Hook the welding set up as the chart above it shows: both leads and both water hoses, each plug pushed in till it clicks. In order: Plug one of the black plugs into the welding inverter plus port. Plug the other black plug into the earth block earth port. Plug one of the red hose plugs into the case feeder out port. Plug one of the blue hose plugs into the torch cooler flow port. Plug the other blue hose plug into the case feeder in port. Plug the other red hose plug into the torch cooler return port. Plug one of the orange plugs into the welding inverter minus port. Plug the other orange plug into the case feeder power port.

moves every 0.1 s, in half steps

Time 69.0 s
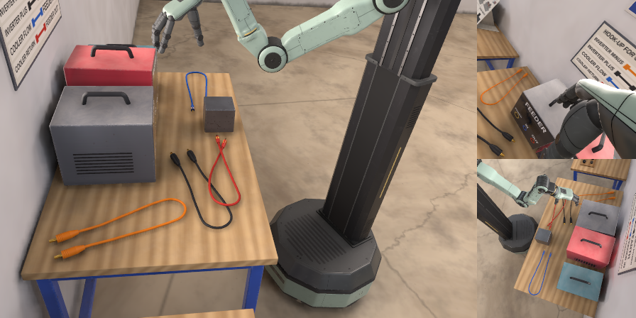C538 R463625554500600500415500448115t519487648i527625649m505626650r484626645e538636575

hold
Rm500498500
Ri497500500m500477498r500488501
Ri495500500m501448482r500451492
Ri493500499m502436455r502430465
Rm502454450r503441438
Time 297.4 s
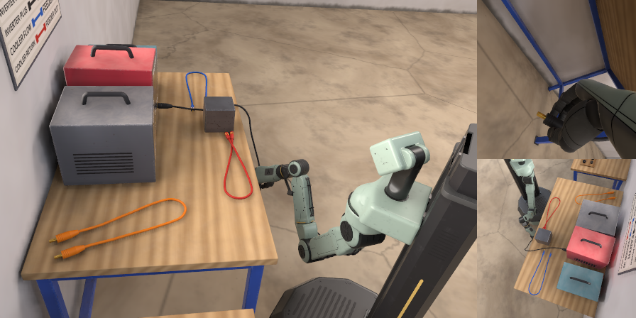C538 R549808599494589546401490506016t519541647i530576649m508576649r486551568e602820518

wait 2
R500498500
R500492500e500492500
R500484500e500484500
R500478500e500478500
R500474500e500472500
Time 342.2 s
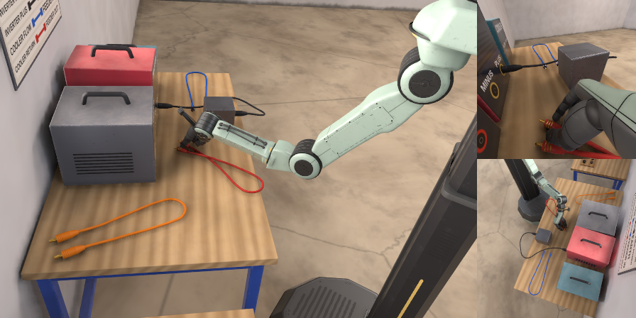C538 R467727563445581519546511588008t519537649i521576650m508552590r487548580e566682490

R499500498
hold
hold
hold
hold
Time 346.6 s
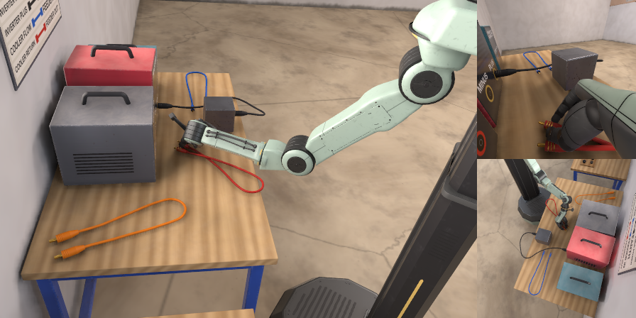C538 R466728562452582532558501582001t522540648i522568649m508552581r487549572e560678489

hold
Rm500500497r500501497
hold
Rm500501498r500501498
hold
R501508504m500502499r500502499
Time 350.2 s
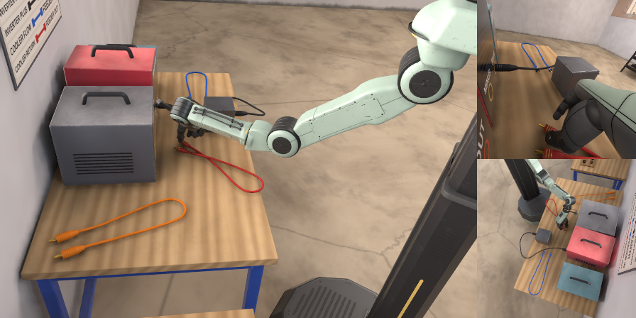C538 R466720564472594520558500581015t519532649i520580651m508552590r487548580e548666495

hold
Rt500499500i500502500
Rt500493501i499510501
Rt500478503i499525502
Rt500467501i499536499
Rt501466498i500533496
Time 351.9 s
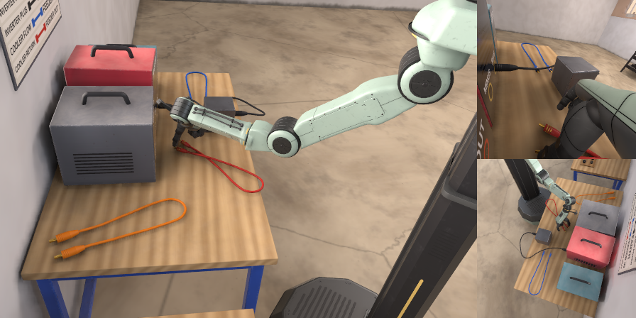C538 R466720564472594520558500581058t520503649i519607650m508552590r487548580e548666495

Rt500509498i500490491
Rt500510492i501490486
Rt501511485i502491484
Rt502510482i502491489
Rt502508488i502491495
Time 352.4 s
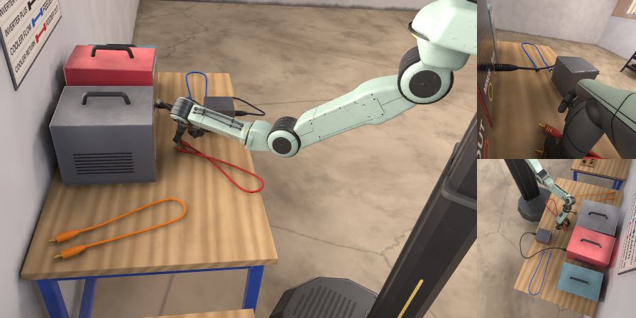C538 R466720564472594520558500581033t521519638i521590633m508552590r487548580e548666495

Rt501508494i501491499
Rt500509498i500495500
Rt500508499i501496500
Rt500506500i500498500
Rt500496500i500496499m500500499
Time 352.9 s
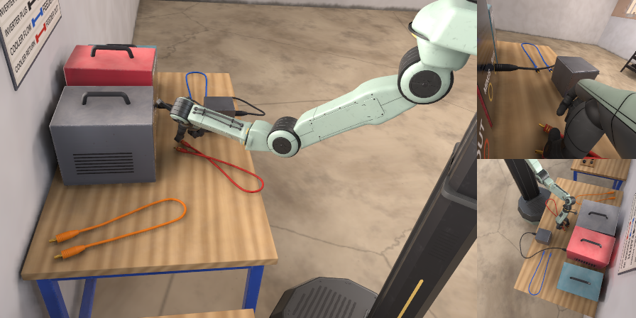C538 R466720564472594520558500581015t522532628i523580630m508552590r487548580e548666495

Rt500496500i500499500m500500499
Rt501500500m499500500
Rt500504500m500500501
Rt500504500
Rt500502499i500497499m500500499r500500499
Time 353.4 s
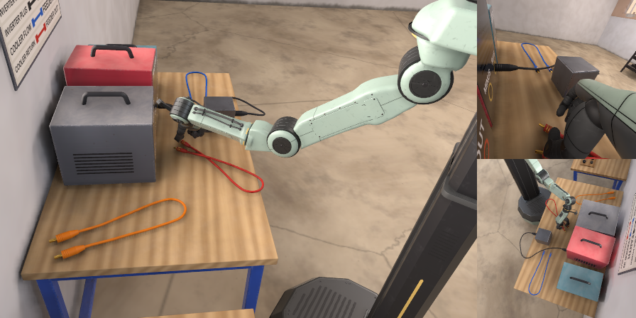C538 R466720564472594520558500581014t522532629i523579630m508552590r487548580e548666495

Rt500501500i500501500m500501500r500500501
Ri500501500m500501500r500500501
Rm500500501
hold
Rr500500499
R500508500501502502500
R499518498503504503500
R500526497505506503500
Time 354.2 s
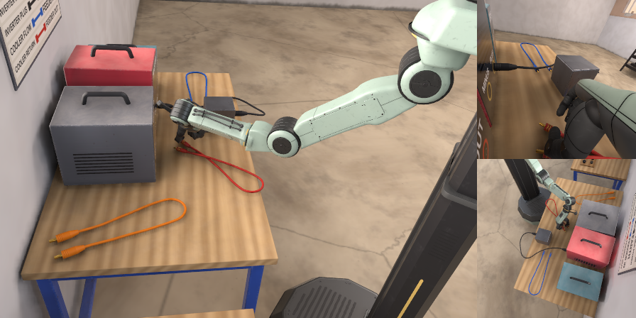C538 R466722564472594521559500580013t522533629i523579630m508553590r487548579e548666495

R500532500507508505500
R501530502505506506500
R501522502504504505500
R502514499
hold
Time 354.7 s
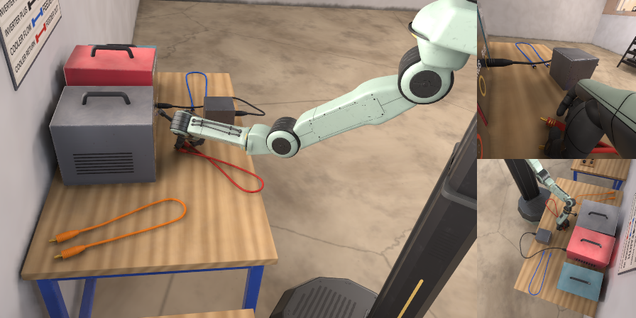C538 R466729564469591527563499577013t522533629i523579630m508553590r487548579e547666494

hold
hold
hold
hold
R501504502
R501506502
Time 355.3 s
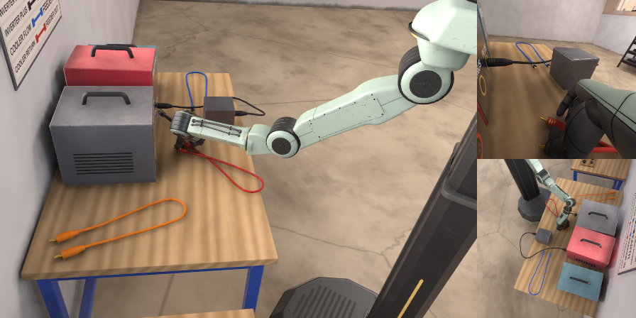C538 R466729564469591527563499577013t522534628i523579630m508553590r487548579e547666494

R502508499
R502512499
R500500500
hold
hold
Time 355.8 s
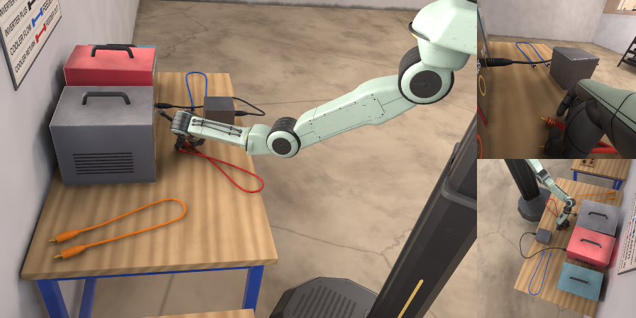C538 R466729564469591526563499577013t523534628i523579630m508553590r487548579e547666494

hold
hold
hold
hold
R500500500500502500500
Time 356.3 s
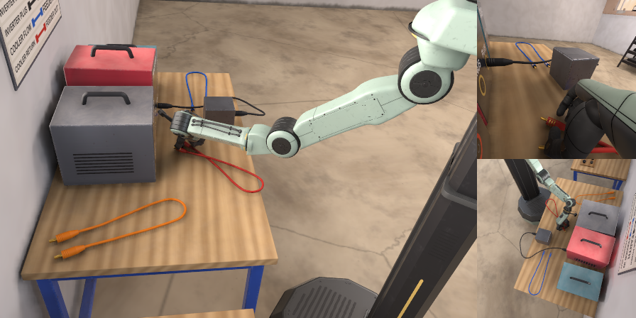C538 R466729564469591526563499577013t523534628i523579630m508553590r487548579e547666494

R501500502t499500501
R504500505
R507500508500502500500
R507502508500504500500
R507502508501504502500
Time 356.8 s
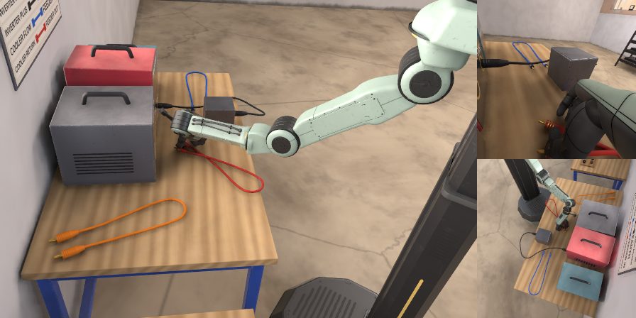C538 R467730566470591527565499576013t522533629i523579630m508553590r487548579e547666495

R507502508500504500500
R507504508500504500500
R507504508t500500499
R507506508502502499500
R507508508502504499500
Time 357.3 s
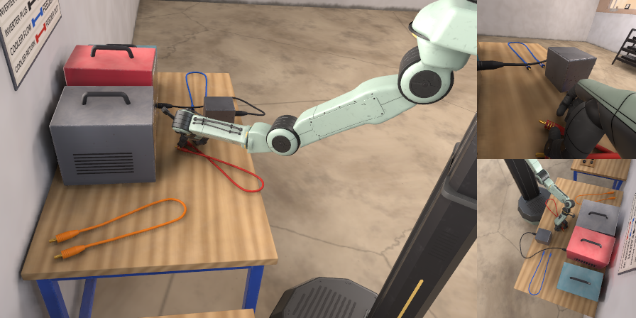C538 R469730568470591528568499574013t522533629i523579630m508553590r487548579e547665496

R507508508500504500500
R497502497500500500500
R495500494
hold
hold
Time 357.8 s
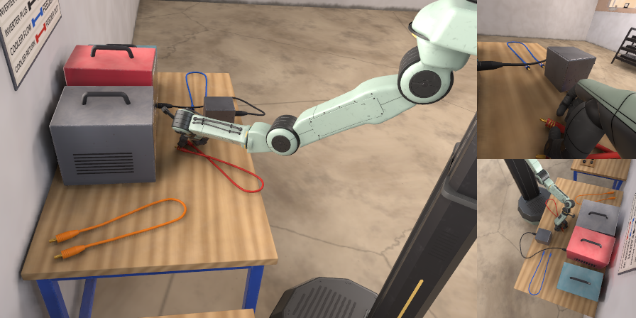C538 R469730568470591528568500573013t522533628i523579630m508553590r487548579e547665496

Rt499501500
hold
hold
hold
hold
R500500500502502499500
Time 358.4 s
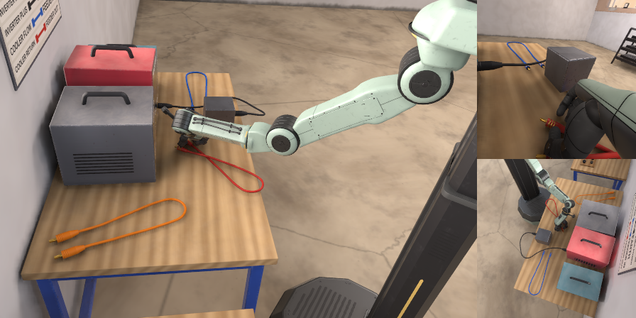C538 R469730568470591528568500573013t522534628i523579630m508553590r487548579e547665496

R503500503502504499500
R505500506502506499500
R507500508500508500500
R507498508500508500500
R507500508500508500500t501500500
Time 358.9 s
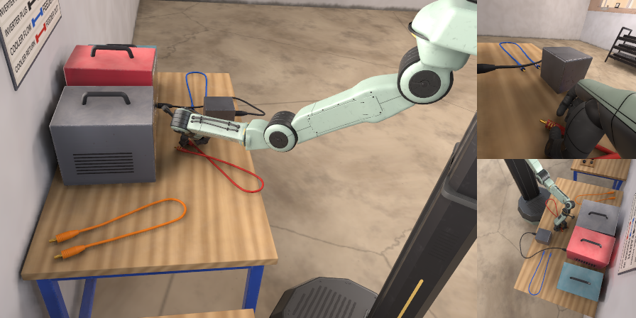C538 R471730569472591530572499569013t521534628i523579630m508553590r487548579e545663497

R507502508500510500500
R508504506499508498500
R507504505499506498500
R504504505
R501506502
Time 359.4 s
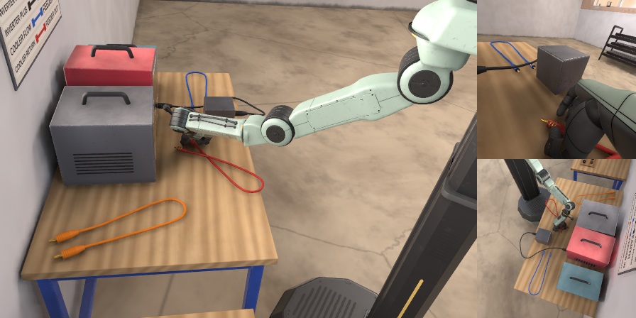C538 R472731571475591532577499564013t522534628i523579630m508553590r487548579e543659499

R502508499
hold
R500502500
R502504499
hold
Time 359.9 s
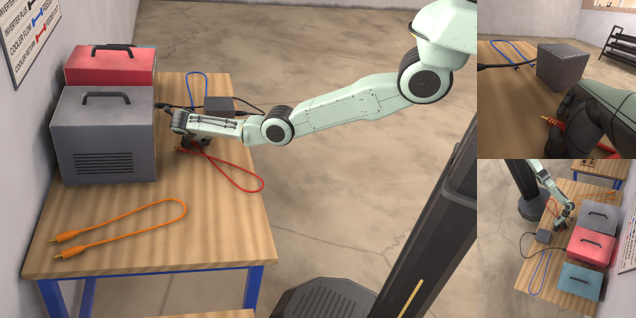C538 R472732571475591532577499564013t522534628i523579630m508553590r487548579e543659499

R499502498
hold
R500502500
R501504502t499499501
R500504503
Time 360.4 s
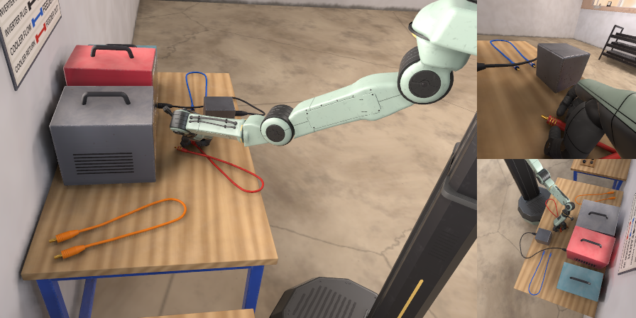C538 R472732571475591532577499564012t523534628i523579630m508553590r487548579e543659499

R498506501
Rt500498501
R500500500
hold
hold
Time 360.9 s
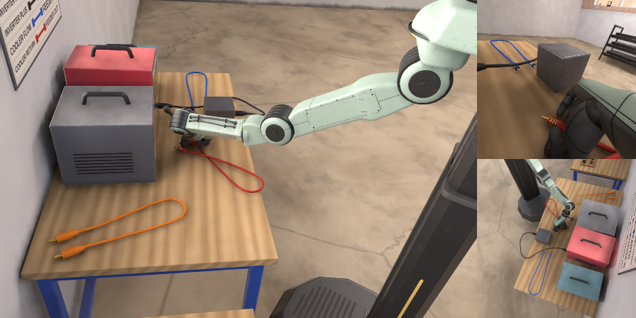C538 R472732571475591531577499564013t522533629i523579630m508553590r487548579e542659499

R500502500
hold
Rt499499501
R500502500500504500500
R502502499500508503500
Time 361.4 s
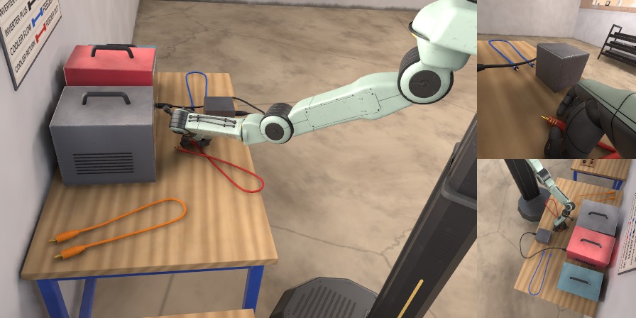C538 R472732571475591532578500563013t522533629i523579630m508553590r487548579e542657499

R503504497498508504500
R503502497498506501500
R502502499t500502500i500497500
Rt500505500i501495500
hold
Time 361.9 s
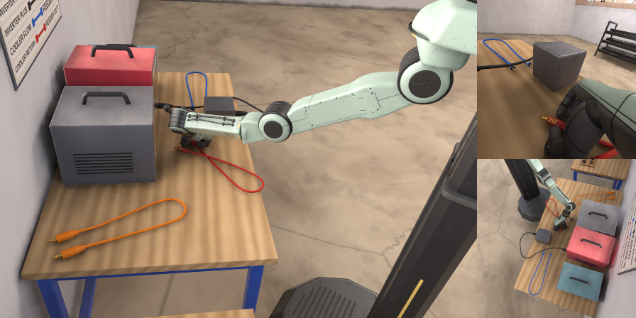C538 R472732570475591532580501560009t523536629i524576630m508552590r487548579e541656500

Ri500495500
Ri500495500
Rt499502500i500495500
Rt499502500i500495500
Rt499499500i500499500
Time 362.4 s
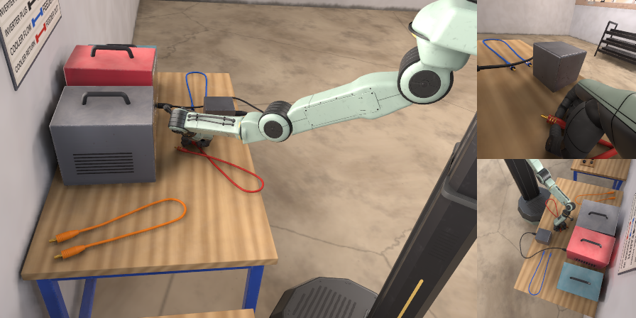C538 R472732570475591532580501560004t523538629i524570631m508552590r487548579e541656500

Rt500501499i501498499m500500498r500500499
R500498500t500503498i501497498m500499496r500500496
R500490500
R500484500t500503499i500497499m500500496r500500496
R502482499t500502500m500500496r500500497
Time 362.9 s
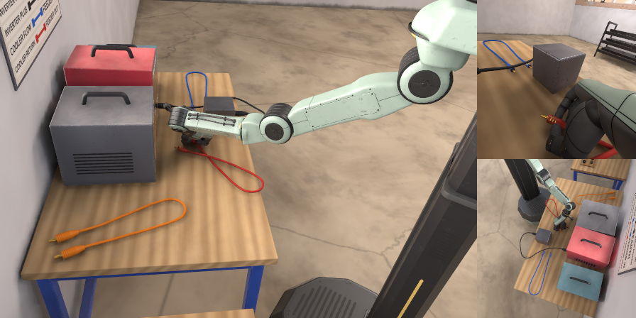C538 R473730570475591532580501560003t523539628i525570630m508552585r487548575e542658499

R500484500m500500496r500501497
Ri500498499m500501497
Rm500501499
hold
R500498500
hold
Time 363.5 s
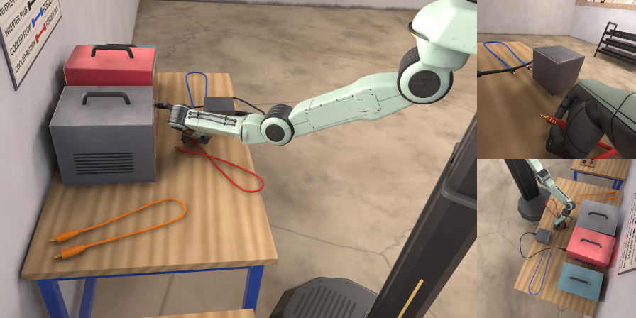C538 R473729570475591532580501560004t522538629i524569631m508553582r487549572e542659499

hold
hold
hold
hold
R497498500500494503500
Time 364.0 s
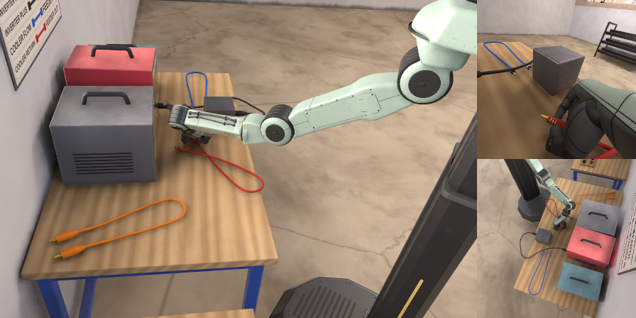C538 R473729570475591532580501560004t522538629i524569631m508553582r487549572e542659499

R493496498500488503500t501504499i501497499
R490494498503482503500i501496498m500500498r500501498
R486492496505476506500t501505498m500500497
R488494495505474506500i501495498m500500497r500501497
R488492492505474506500m500501497r500501498
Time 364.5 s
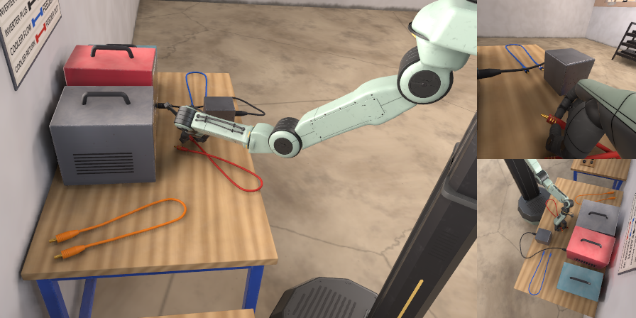C538 R469727569466589529568502574003t523539629i525569631m508553579r487550570e550668496

R488492492505474506500
R489494494505474506500i500495498r500501499
R488494495504474505500
R486494493504474505500i500496498
R485492492504472505500
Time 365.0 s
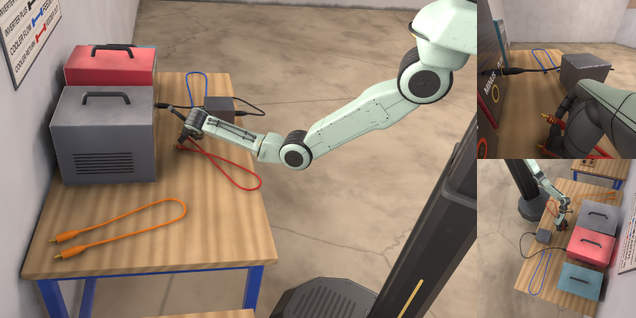C538 R465725567455587522547502588003t523539629i524569631m508554577r487552568e559677493

R485492492503472503500
R485492492501474504500
R486492493502474506500
R483494493504474505500
R481492493503474503500
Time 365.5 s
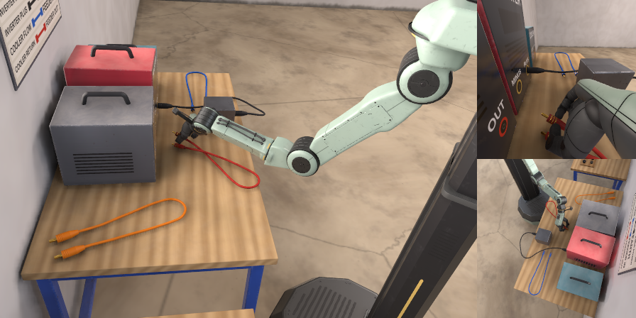C538 R460723564448584512522500597003t523539629i524569631m508554577r487552568e565681492

R482494492500472503500
R483496493500472503500t500505498i501495497m500500499
R482494494500474503500i501495498
R479492494500474503500t500506498i501494497r500500499
R481494493500474503500
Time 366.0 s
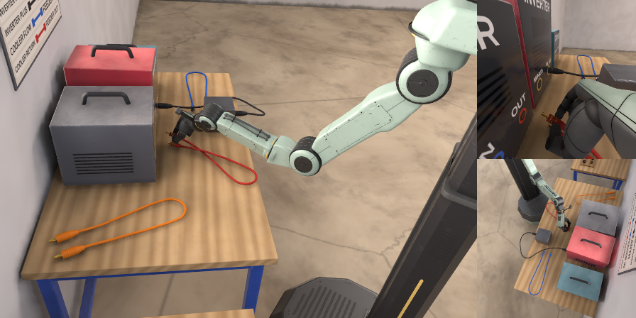C538 R455721562445583498496500600003t523539629i524569631m508554576r487552568e567682494

R485498495498478501500t500507497i501493496
R489498496500484500500t501508497i502492496
R492498499501488502500i501493497
Rt500506497i501494497
Rt500504498i501496498
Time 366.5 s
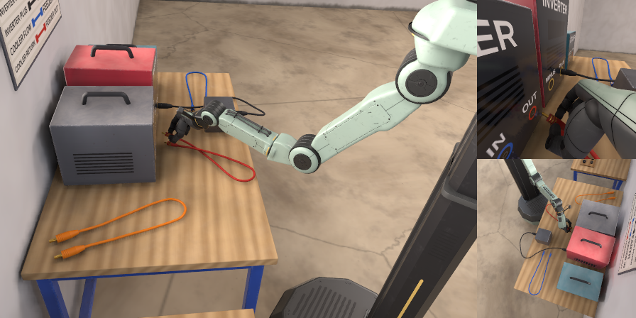C538 R452721561445583491482500598003t524539629i524569631m508554576r487552567e567681496

Ri501496498
hold
Rr500500501
hold
hold
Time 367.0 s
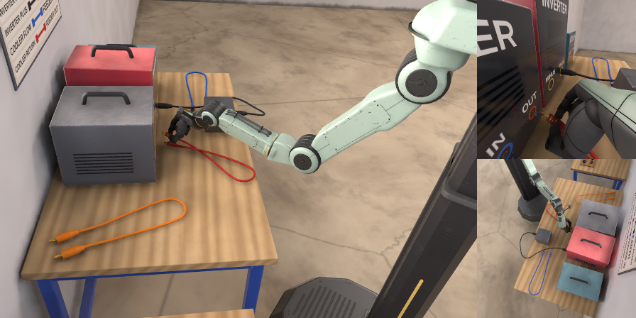C538 R452721561445583491483500598003t523539629i525569631m508554576r487552568e568681496

hold
hold
hold
hold
hold
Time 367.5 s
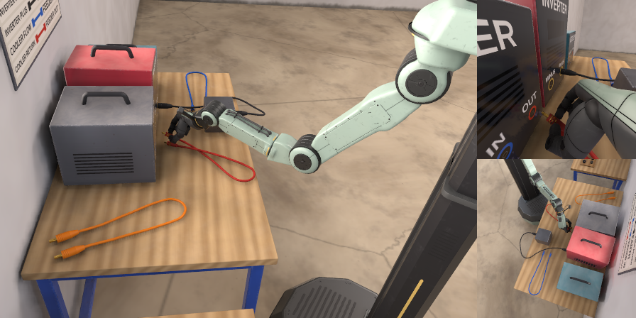C538 R452721561445583491483500598003t523539629i525569631m508554576r487552568e568681496

hold
hold
hold
hold
hold
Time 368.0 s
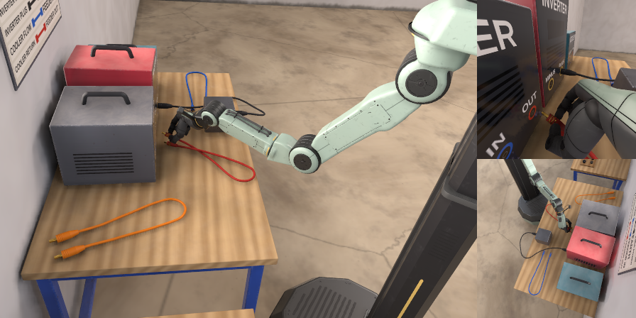C538 R452721561445583491483500598003t523539629i525569631m508554576r487552568e568681496

hold
hold
hold
hold
hold
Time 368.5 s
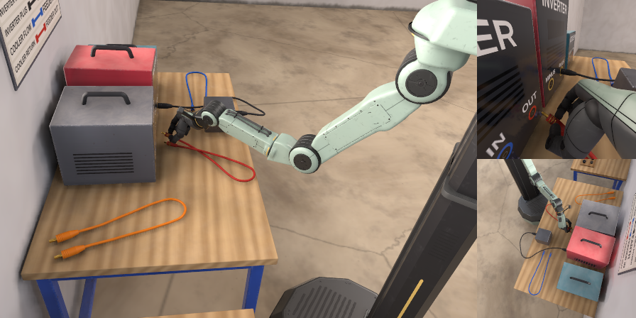C538 R452721561445583490483500598003t523539628i525569631m508554576r487552568e568681496

hold
hold
hold
hold
R496500498500498497500
